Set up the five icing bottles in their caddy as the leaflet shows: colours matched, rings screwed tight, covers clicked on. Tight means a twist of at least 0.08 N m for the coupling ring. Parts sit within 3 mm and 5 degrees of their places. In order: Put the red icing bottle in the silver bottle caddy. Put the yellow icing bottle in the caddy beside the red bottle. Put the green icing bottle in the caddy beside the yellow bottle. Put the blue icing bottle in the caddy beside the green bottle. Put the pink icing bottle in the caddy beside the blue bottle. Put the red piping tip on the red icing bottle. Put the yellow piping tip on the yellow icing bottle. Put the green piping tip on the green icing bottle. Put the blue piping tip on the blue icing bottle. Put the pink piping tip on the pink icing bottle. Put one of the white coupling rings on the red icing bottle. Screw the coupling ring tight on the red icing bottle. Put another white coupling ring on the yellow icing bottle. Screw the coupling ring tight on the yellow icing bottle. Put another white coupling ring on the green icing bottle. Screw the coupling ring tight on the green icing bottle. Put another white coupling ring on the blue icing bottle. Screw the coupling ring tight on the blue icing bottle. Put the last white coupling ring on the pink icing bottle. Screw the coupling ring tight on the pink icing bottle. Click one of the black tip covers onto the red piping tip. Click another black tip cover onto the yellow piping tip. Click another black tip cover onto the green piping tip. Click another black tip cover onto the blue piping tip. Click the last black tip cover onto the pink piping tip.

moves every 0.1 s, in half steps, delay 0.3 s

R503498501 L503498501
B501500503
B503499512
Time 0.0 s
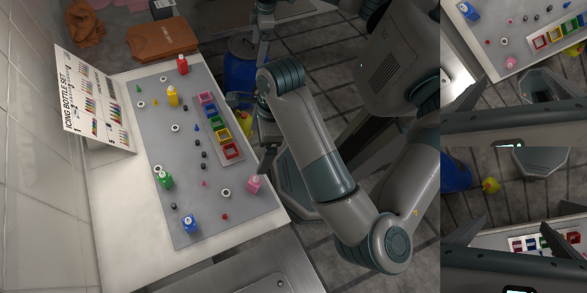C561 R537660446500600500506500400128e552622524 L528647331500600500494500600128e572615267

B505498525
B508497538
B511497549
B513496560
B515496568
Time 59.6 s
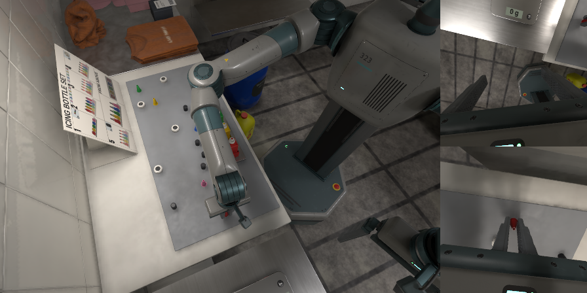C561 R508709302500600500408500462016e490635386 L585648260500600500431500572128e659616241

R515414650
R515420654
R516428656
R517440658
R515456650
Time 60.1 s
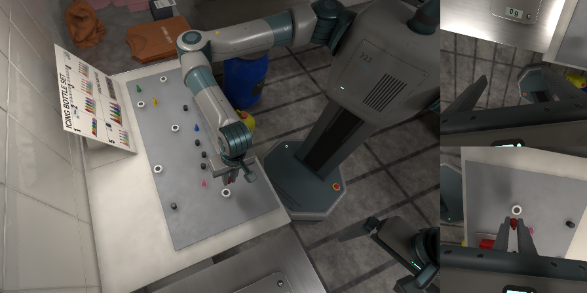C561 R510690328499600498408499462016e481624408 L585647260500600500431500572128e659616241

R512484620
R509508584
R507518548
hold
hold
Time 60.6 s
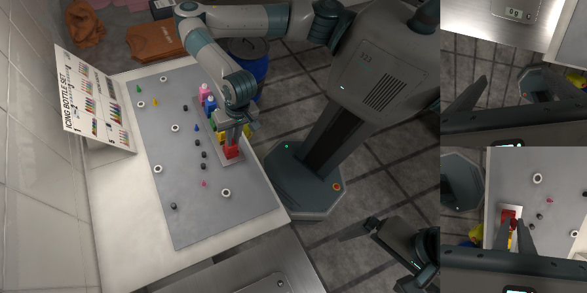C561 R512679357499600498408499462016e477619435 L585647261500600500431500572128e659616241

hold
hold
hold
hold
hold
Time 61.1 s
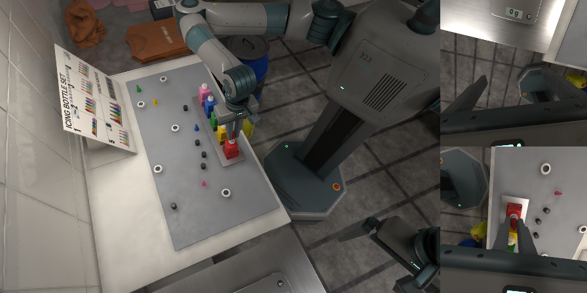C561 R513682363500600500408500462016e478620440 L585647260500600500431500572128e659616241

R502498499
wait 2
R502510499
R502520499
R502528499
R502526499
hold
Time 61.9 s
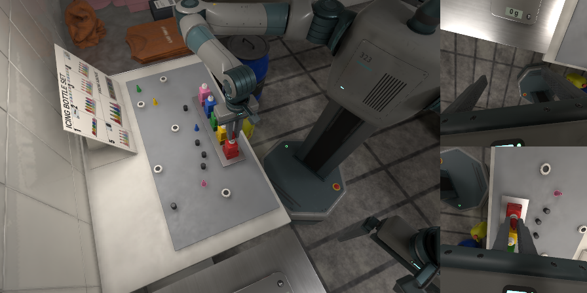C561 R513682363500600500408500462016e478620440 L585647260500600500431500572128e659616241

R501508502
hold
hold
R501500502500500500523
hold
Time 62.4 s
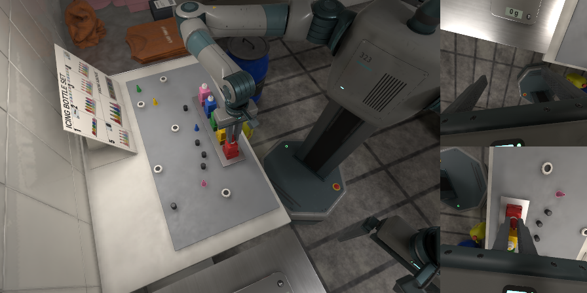C561 R513686362500600500408500462016e478623439 L585647261500600500431500572128e659616241

hold
hold
R503494501
R504474503e499482498
R504450503e498466496
R502426504
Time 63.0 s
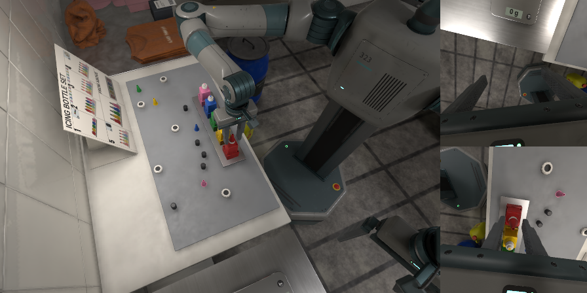C561 R513687362500600500408500462039e478623440 L585647260500600500431500572128e659616241

R494420510
R468436526
R439460549
R407490575
R386510591
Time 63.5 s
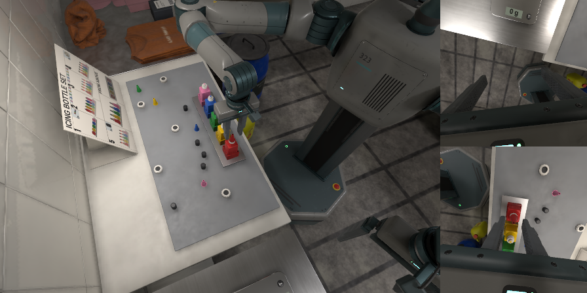C561 R513677363500600500408500462039e478617440 L585647260500600500431500572128e659616241

R372524600e528510626
R370532603
R370536603
R371540603
R371544601
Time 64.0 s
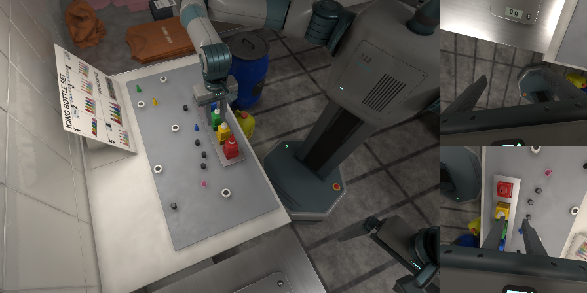C561 R495674376500600499408500462039e481617460 L585647261500600500431500572128e659616241

R371546601
R371548601
R372548600
R374552599
R375554596
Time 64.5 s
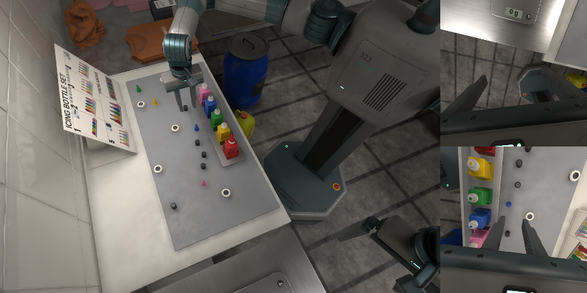C561 R468683397501600499408501462039e488619480 L585647261500600500431500572128e659616241

R377558596e501510502
R384560588e497508493
R405556571
R434548551
R463532529
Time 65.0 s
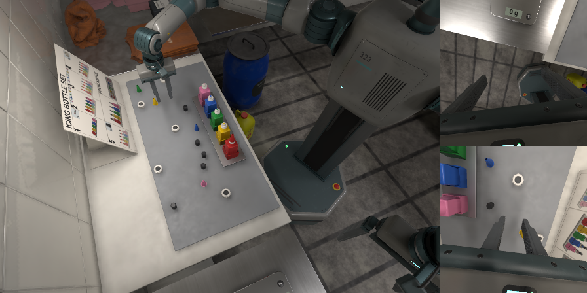C561 R442694417501600499408501462039e491622486 L585647261500600500431500572128e659616241

hold
hold
hold
hold
hold
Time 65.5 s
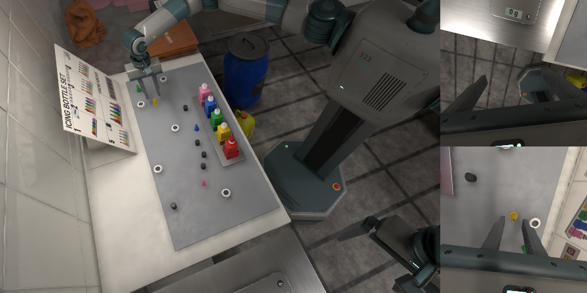C561 R428703427501600499408500462039e490623485 L585647261500600500431500572128e659616241

hold
R503496496
hold
hold
R504496498
hold
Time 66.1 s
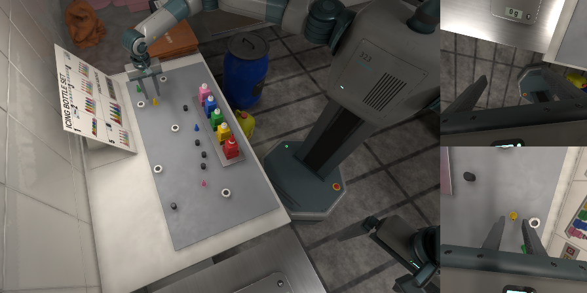C561 R428703427500600500408500462039e490623485 L585647261500600500431500572128e659616241

hold
R504516500
R504534498
R504550500502500499500
R504552500
R504544500
R504534500
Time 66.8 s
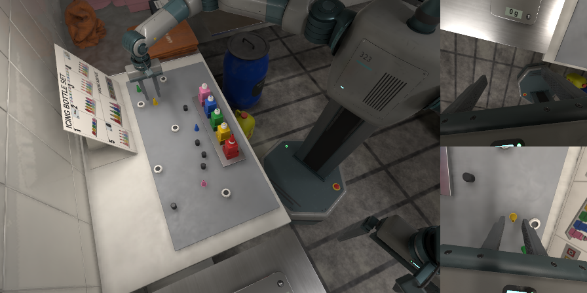C561 R428706427500600500408500462039e490624484 L585647261500600500431500572128e659616241

R502520499
R502508499
hold
hold
hold
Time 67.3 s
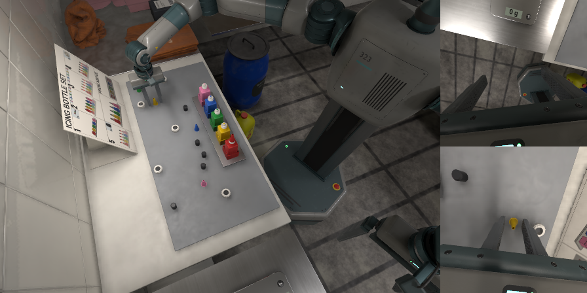C561 R428715427500600500408501462039e489627483 L585647261500600500431500572128e659616241

hold
R503496501
R504496503
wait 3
R502496499500500500473
hold
hold
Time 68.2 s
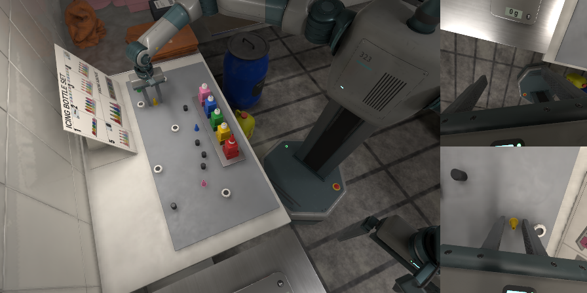C561 R428715427500600500408500462039e490627483 L585647261500600500431500572128e659616241

hold
R504494500
R510476498
R519454493498500501500
R544432477
R572418460
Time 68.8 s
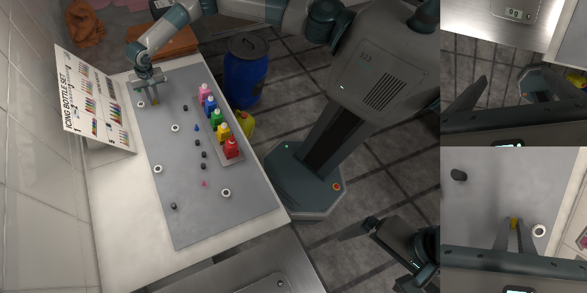C561 R428715427501600500408501462016e489627483 L585647261500600500431500572128e659616241

R600416440
R615420430
R625428423
R631434421e493486490
R632440420e487488477
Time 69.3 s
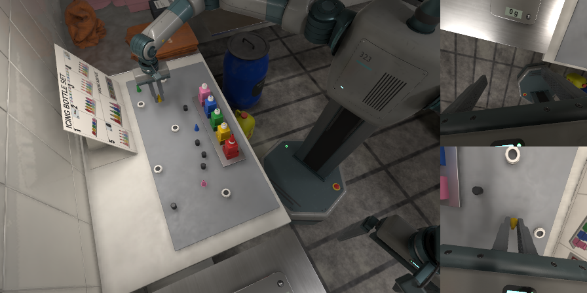C561 R438703422499600500408499462016e492623487 L585647261500600500431500572128e659616241

R637446420e482486471
R637450420
R638454417
R640458416
R639462415
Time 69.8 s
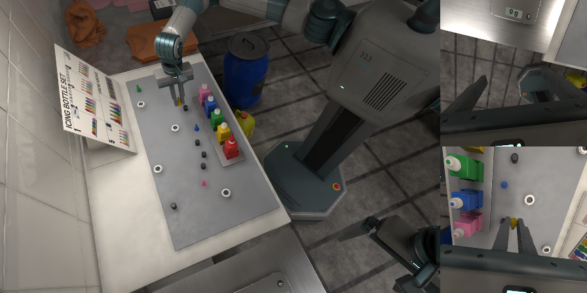C561 R463690406499600500408499462016e491620487 L585647261500600500431500572128e659616241

R638468417
R632476420
R611490435e468496404
R583502452
R549506472
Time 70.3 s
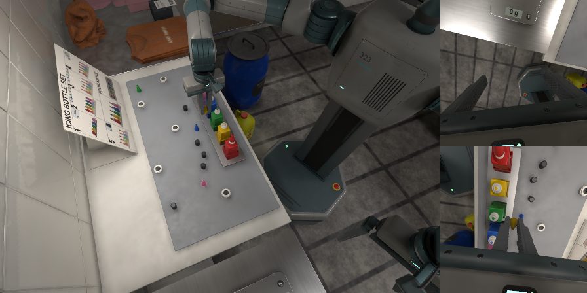C561 R490682389499600500408499462016e485619474 L585647261500600500431500572128e659616241

hold
hold
hold
hold
hold
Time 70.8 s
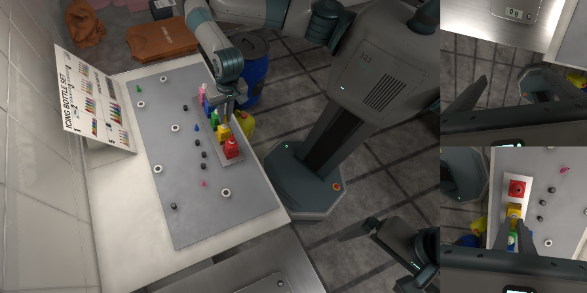C561 R506681379500600500408500462016e481619461 L585647260500600500431500572128e659616241

hold
hold
R501500502
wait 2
R500510500
R500520500
R500528500
R500526500501500502500
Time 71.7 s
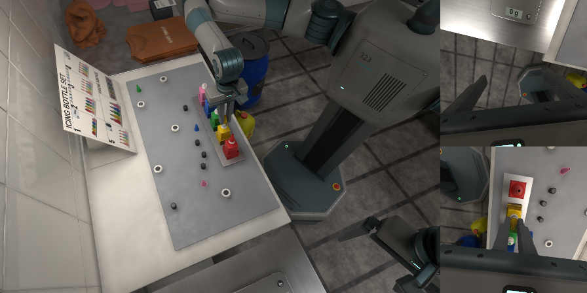C561 R506682379500600500408500462016e481619461 L585647261500600500431500572128e659616241

R503518501
R503508501
hold
hold
R501502502500500500523
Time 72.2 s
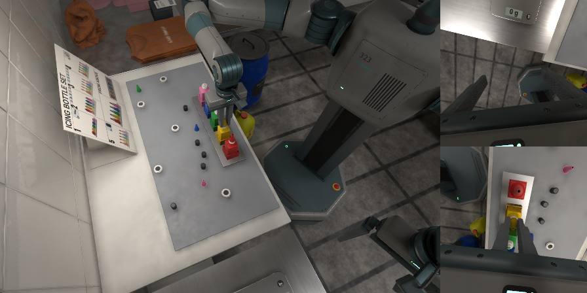C561 R506686379500600500408500462017e481621460 L585647261500600500431500572128e659616241

hold
hold
hold
R503484501
R505460502
R500434504
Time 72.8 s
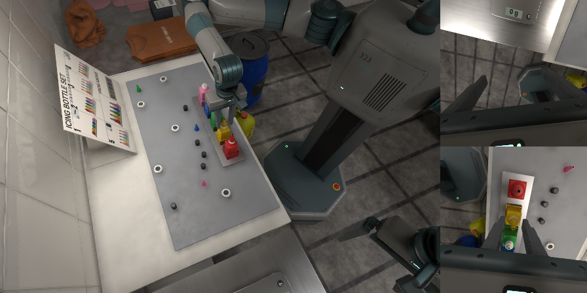C561 R506687379500600500408500462039e481622460 L585647261500600500431500572128e659616241

R491412509
R467414524
R434430547
R403458570e528484588
R379484586
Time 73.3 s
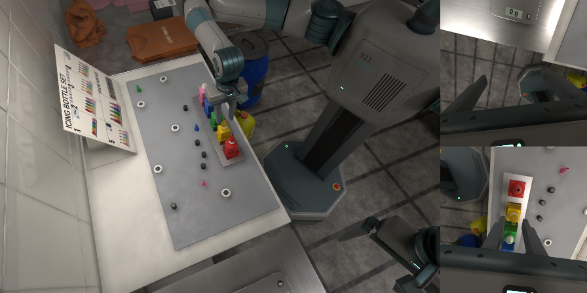C561 R505679380500600500408500462039e481618461 L585647261500600500431500572128e659616241

R369504593500500500500
R366518592
R366526592
R368532591
R368538591
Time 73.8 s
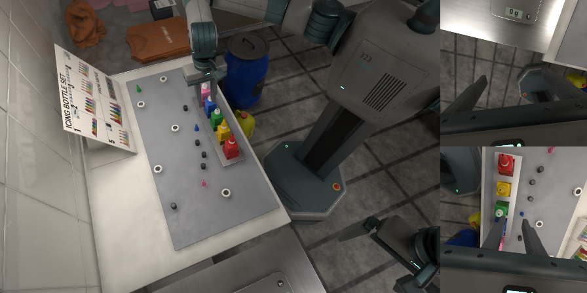C561 R487670392500600500408500462039e486615477 L585647261500600500431500572128e659616241

R368542591
R368546591
R370548590
R372550589e497506499
R371552587e491506486
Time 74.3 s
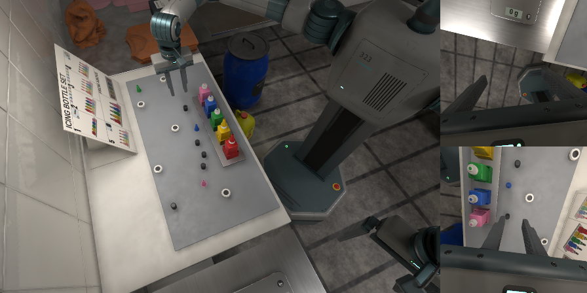C561 R459677411501600500408501462039e492618489 L585647261500600500431500572128e659616241

R373554587
R372558585
R376562583
R379564581
R398562570
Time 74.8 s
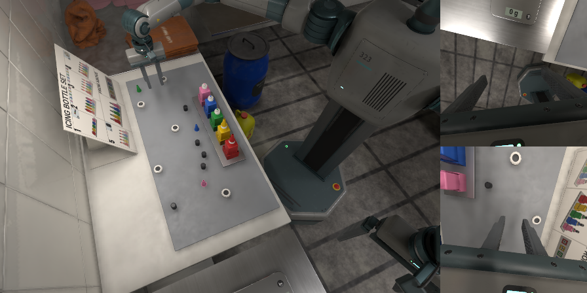C561 R432687429501600499408501462039e493619489 L585647261500600500431500572128e659616241

R421556553
R452542534
R475524516
hold
hold
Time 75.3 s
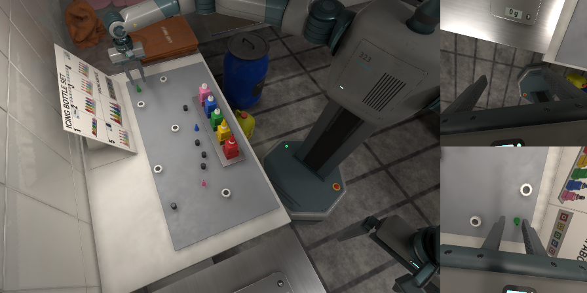C561 R409700444501600499408501462039e487624478 L585647261500600500431500572128e659616241

hold
hold
hold
hold
R504496498
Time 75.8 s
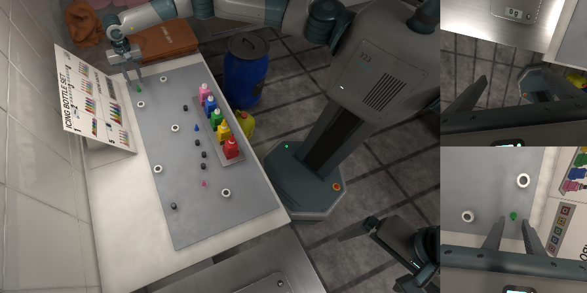C561 R406703446500600500408500462039e486625475 L585647261500600500431500572128e659616241

hold
R504496498
R504496498
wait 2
R504516498
R506534499
R506550499
R504552500
R502544499500500500500
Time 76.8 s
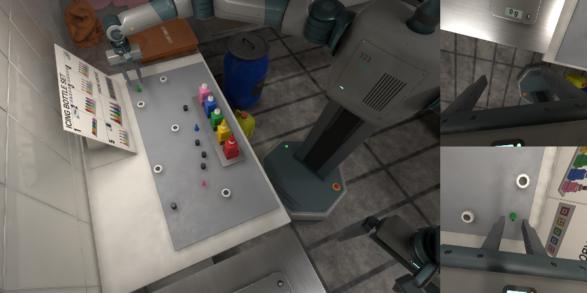C561 R406704446500600500408500462039e486626475 L585647261500600500431500572128e659616241

R503534501
R504518500
R504508500
hold
hold
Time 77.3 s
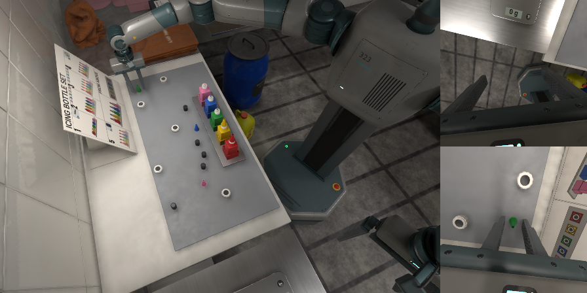C561 R406714446500600500408500462039e485629473 L585647261500600500431500572128e659616241

hold
R503496501500500500473
hold
hold
hold
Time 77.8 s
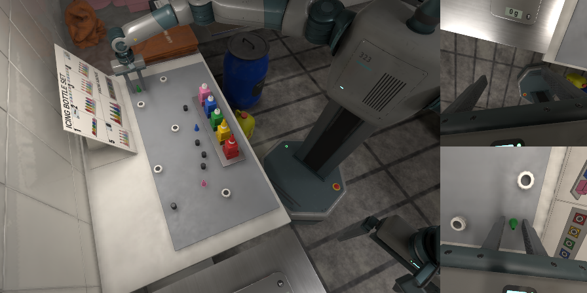C561 R406715446500600500408500462037e486630473 L585647261500600500431500572128e659616241

R507486497
R513466494
R534444482
R562426468
R594420451
R616422441
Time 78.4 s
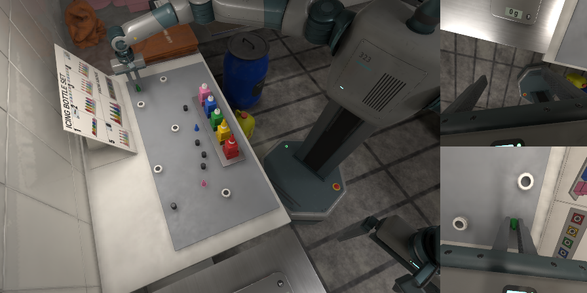C561 R407713445500600500408500462017e486629474 L585647261500600500431500572128e659616241

R629428432
R637436429e528476551
R639442425e522478536
R641448425
R644452425
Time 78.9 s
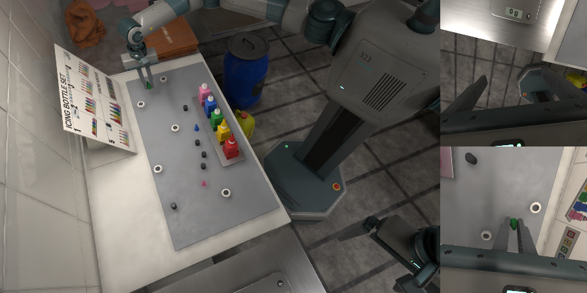C561 R426698435499600500408499462017e492623488 L585647261500600500431500572128e659616241

R643454424
R646458425
R645460423
R645464423
R645468423
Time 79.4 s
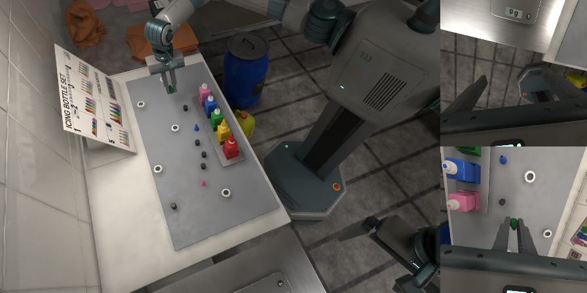C561 R454688420499600500408499462017e496619495 L585647261500600500431500572128e659616241

R645472423
R643478424e462496438
R628486433e462494434
R601498448
R568506466
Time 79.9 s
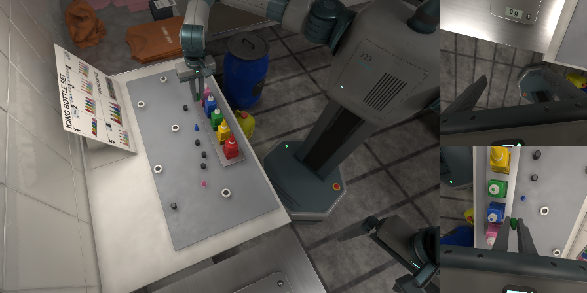C561 R483682404499600500408499462017e493619490 L585647261500600500431500572128e659616241

R538506482
hold
hold
hold
hold
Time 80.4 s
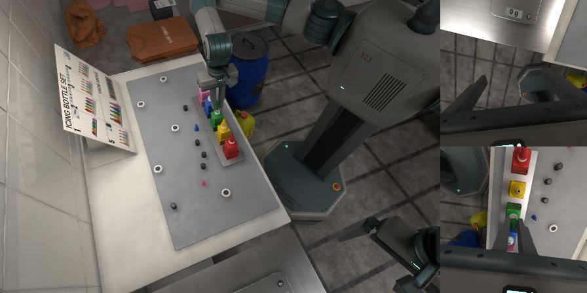C561 R499681396500600500408500462017e488619480 L585647260500600500431500572128e659616241

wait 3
R501500502
hold
hold
R503498501
hold
hold
R503508501
R503518501
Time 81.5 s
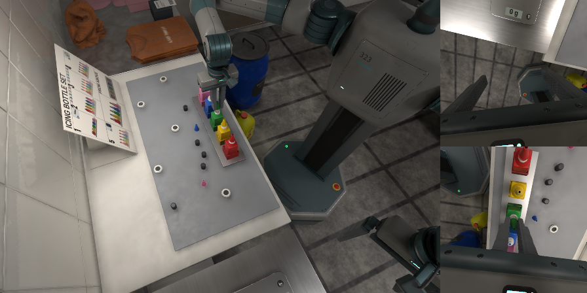C561 R499682396500600500408500462017e488619480 L585647261500600500431500572128e659616241

R503526501
R503524501499500503500
R503516501
hold
R501500502500500500500
hold
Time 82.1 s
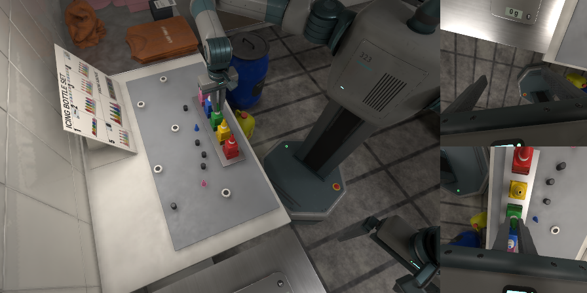C561 R499685396500600500408500462017e488620480 L585647261500600500431500572128e659616241

hold
hold
R503498501500500500523
hold
hold
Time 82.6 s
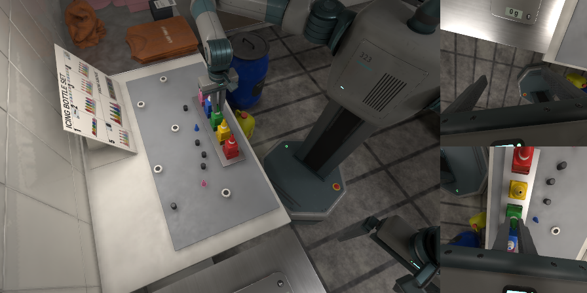C561 R499686396500600500408500462017e488621480 L585647261500600500431500572128e659616241

hold
R503486501
R503464501
R498436501500492500500
R488414499500480500500
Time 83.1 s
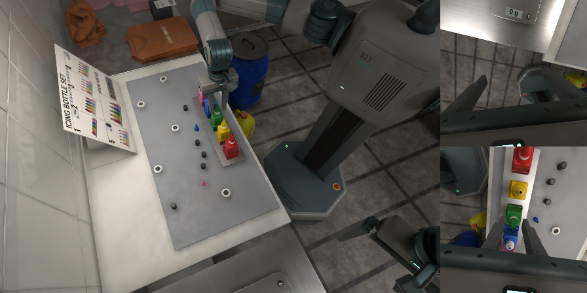C561 R499686396500600500408500462040e488621480 L585647261500600500431500572128e659616241

R472418498500458500500
R455444494500430500500
R443482492500404500500e497496488
R438516491500386500500e495504489
R436548490501380502500e496512491
